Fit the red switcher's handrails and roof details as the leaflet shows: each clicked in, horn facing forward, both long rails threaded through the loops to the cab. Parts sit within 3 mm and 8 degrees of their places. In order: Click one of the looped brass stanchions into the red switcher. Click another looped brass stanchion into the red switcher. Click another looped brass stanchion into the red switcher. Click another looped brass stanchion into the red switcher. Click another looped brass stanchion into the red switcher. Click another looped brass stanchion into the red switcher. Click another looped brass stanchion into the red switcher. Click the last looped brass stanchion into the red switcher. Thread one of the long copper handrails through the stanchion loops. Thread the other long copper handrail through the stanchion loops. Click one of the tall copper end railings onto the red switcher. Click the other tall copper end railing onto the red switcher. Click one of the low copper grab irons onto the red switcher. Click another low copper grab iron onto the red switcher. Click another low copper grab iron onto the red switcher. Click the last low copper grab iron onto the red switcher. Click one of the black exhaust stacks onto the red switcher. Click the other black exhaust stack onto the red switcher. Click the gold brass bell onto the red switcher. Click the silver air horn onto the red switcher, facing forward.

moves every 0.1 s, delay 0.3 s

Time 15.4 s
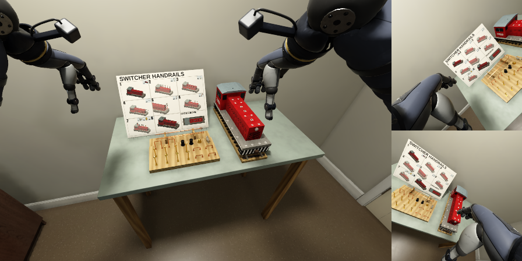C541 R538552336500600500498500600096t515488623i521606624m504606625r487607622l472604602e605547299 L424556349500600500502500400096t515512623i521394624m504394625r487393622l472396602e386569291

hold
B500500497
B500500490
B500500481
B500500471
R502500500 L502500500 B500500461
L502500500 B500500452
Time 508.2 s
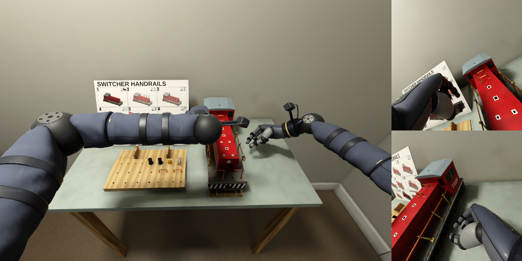C541 R556621370426559469484529594004t515532625i516560625m506543574r490540566l479539559e615579285 L501597364499592540514540409004t515467624i516439625m507456575r490460566l479461560e422557312

L465519481e467508485
L470526482e472513486
L475528484e477514487
L477530485e481514487
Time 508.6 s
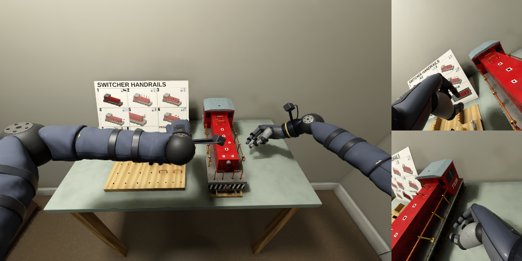C541 R556623370426559469484529594004t515532625i516560625m506543574r490540566l479539559e615580285 L483608355499592540514540409004t515467624i516439625m507456575r490460566l479461560e407563306

L478529486e482512487
L480527487
L482526488
L485523492t500496499i500503499m500500499r500500499l500500499
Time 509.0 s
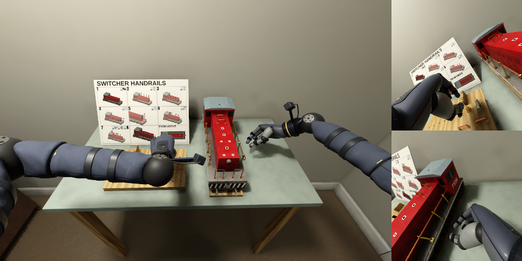C541 R556622370426559469484529594004t515532625i516560625m506543574r490540566l479539559e615579285 L474618349499592540514540409004t515467624i516439625m507456575r490460566l479461560e398568300

L490521496t500499500i500501500m499500500r500500501l500499500
L495516501t500497499i500502499m500500499r500500499l500500499
L498511503t500497499i500503499m500500497r500500497l500500498e502502500
L500507504t500496499l501500497
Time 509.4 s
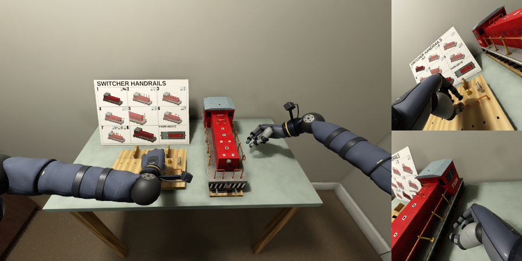C541 R556622370426559469484529594004t515532625i516560625m506543574r490540566l479539559e615579285 L467629345499592540514539409002t515466624i516441625m506456574r490460565l479461559e393573296

L500505503m500500497r500500497
Lt500499500m500500497r500500497l501499498
Lm500500497l500499498
Lt499505502i499494502m500500504r500500504l500500504
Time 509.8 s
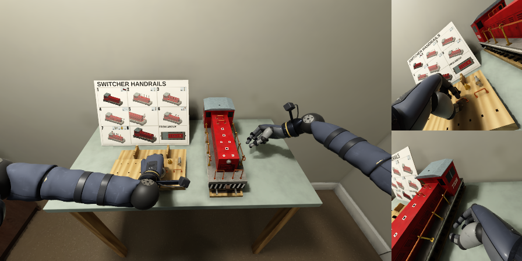C541 R556622370426559469484529594004t515532625i516560625m506543574r490540566l479539559e615580285 L466634346499592540514539409000t516462623i516444624m506456571r490460563l479461557e393575296

Lt500500501i500499500m500500504r500500504l500501503
Lt500503501i500497501m500500502r500501503
L500500500t500502500m500500502r500500502l500500501
hold
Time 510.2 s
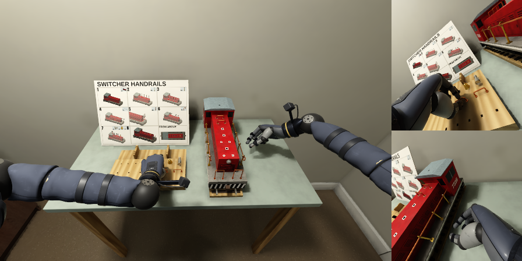C541 R556622370426559469484529594004t515532625i516560625m506543574r490540566l479539559e615580285 L466634346499592540514539409000t515464624i516441625m506456572r490460563l479461558e393575296

hold
hold
Lt500496500i500503500
Li500504500
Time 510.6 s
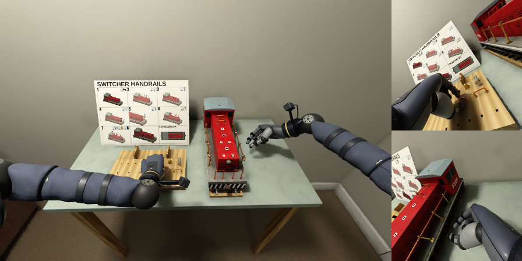C541 R556622370426559469484529594004t515532625i516560625m506543574r490540566l479539559e615580285 L466634346499592540514539409003t515466624i516440625m506456574r490460566l479461559e393575296

Lt500496500
Lt500496500i500504500
Lt500496500i500504500
Lt500496500i501504500
Lt500499499i500502499
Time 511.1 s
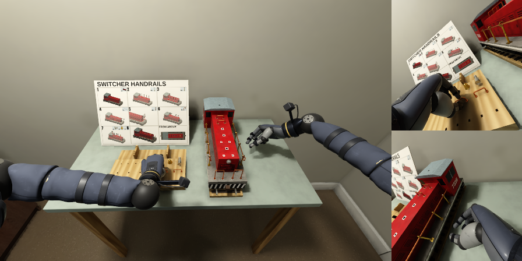C541 R556622370426559469484529594004t515532625i516560625m506543574r490540566l479539559e615580285 L466634346499592540514539409000t515462624i516444625m506456575r490460566l479461559e393575296

Lt501495498i501505498m500500497r500499498l500500498
Lr500500497
Lt501494498i501505498m500500497l501500497
Lm500500497r500500497
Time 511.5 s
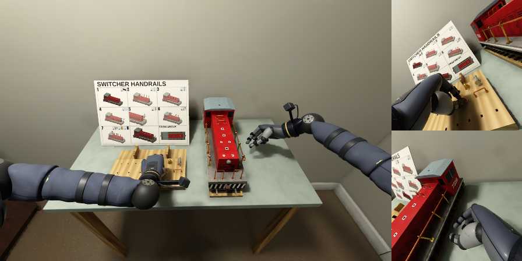C541 R556622370426559469484529594004t515532625i516560625m506543574r490540566l479539559e615580285 L466634346499592540514539409000t515461624i516446626m506456574r490460566l479461559e393575296

Lm500500497r500500497l500500498
Lm500500497r500500497l500500498
hold
Lm500500498r499499498l500499499
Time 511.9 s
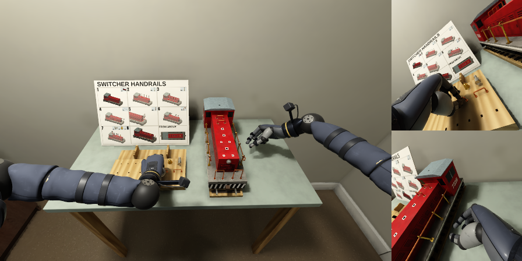C541 R556622370426559469484529594004t515532625i516560625m506543574r490540566l479539559e615580285 L466634346499592540514539409000t515460624i517446625m507456570r490460562l479461556e393575296

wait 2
L500498500
L500496500
L500494500
L500493500
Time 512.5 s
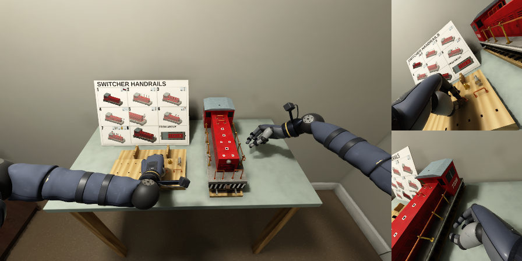C541 R556622370426559469484529594004t515532625i516560625m506543574r490540566l479539559e615580285 L466634346499592540514539409000t515460624i517446625m507456567r490459559l478460554e393575296

L500491500
L500490500
L500487500
L500484500
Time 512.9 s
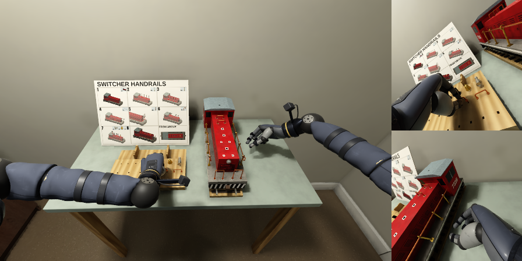C541 R556622370426559469484529594004t515532625i516560625m506543574r490540566l479539559e615580285 L466632346499592540514539409000t515460624i517446625m507456567r490459559l478460554e393573296

L503484501e502490504
L507485501e505490506
L510483501e507491507
L512478502
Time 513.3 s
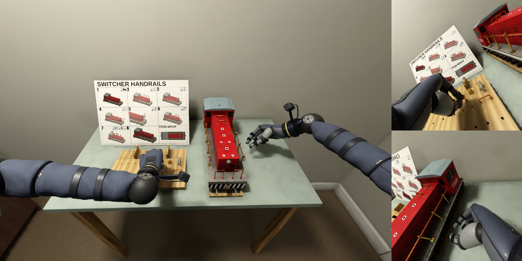C541 R556622370426559469484529594004t515532625i516560625m506543574r490540566l479539559e615579285 L467625346499592540514540409000t515460624i517446625m507456567r490459559l478460554e393570296

L514474503
L515471505
L519471504e516486512
L523472503e521486514
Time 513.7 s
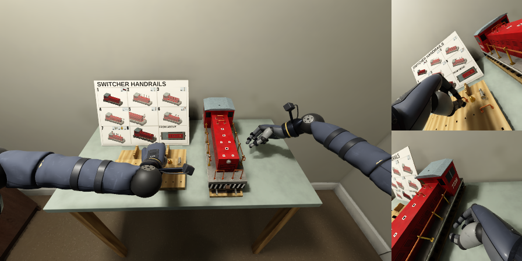C541 R556622370426559469484529594004t515532625i516560625m506543574r490540566l479539559e615580285 L472616347499592540514539409000t515460624i517446625m507456567r490459559l478460554e396566300

L530476502e530489517
L536481502e535491518
L539482502
L540482502
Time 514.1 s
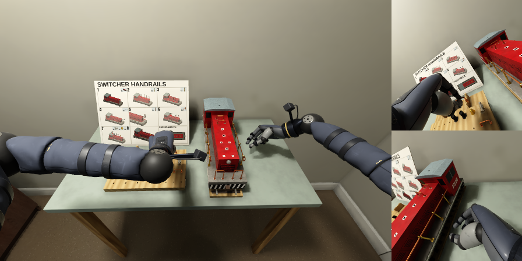C541 R556622370426559469484529594004t515532625i516560625m506543574r490540566l479539559e615579285 L482604349499592540514539409000t515460624i517446625m507456567r490459559l478460554e405560306

L539483501
L538484501e539491510
L538488503
L538492504501500500500
